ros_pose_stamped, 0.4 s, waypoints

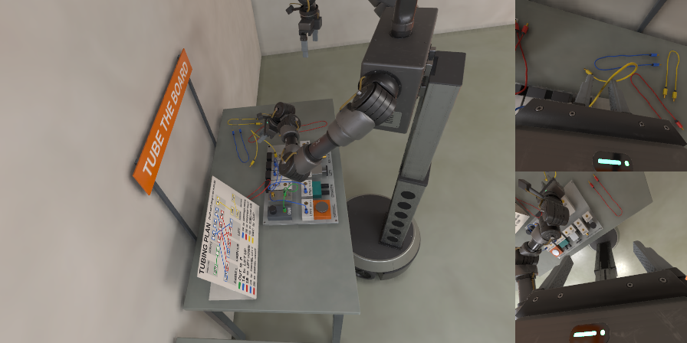R 381 -67 1403, 0 0 -100, 0 -100 0, 110. L 590 134 1019, 62 24 -74, 36 -93 0, 28. Base. Camera -26 1034 2083, 39 -51 -77, -89 -41 -18
right_pose: {position: {x: 0.3811, y: -0.0668, z: 1.4025}, orientation: {x: 1.000, y: 0.000, z: 0.000, w: 0.000}}
right_gripper: {position: 0.1100}
left_pose: {position: {x: 0.5903, y: 0.1341, z: 1.0188}, orientation: {x: -0.918, y: -0.170, z: -0.352, w: 0.067}}
left_gripper: {position: 0.0285}
base: {forward: 0.0000, left: 0.0000, turn_left: 0.000}

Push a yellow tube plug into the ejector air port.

right_pose: {position: {x: 0.3810, y: -0.0667, z: 1.4025}, orientation: {x: 1.000, y: 0.000, z: 0.000, w: 0.000}}
left_pose: {position: {x: 0.5809, y: 0.1460, z: 1.0090}, orientation: {x: -0.930, y: -0.141, z: -0.338, w: 0.039}}
